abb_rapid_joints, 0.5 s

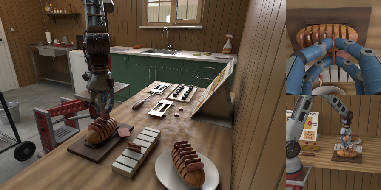R joints 48 21 113 0 46 -138, 609 -361 133, 0 0 -100, 0 100 0, 0, tips 18 -7 147, 18 8 147, -18 8 146, -18 -8 146. Torso joints 405. Camera 1030 -850 446, -42 83 -37, 89 45 1
MoveAbsJ [47.9,20.8,113.3,0.0,45.9,-137.9], vmax, fine, tool0;
g_MoveTo 0.0;
Set_thumb [18.4,-7.2,146.6];
Set_index [18.4,8.5,146.6];
Set_middle [-18.4,7.8,146.2];
Set_ring [-18.4,-8.1,146.3];
Set_torso [405.0];

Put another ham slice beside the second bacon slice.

MoveAbsJ [47.9,21.4,113.7,0.0,44.9,-137.9], vmax, fine, tool0;
Set_thumb [18.4,0.2,143.3];
Set_index [18.4,-1.9,142.1];
Set_middle [-18.4,-1.4,142.1];
Set_ring [-18.4,1.2,142.2];
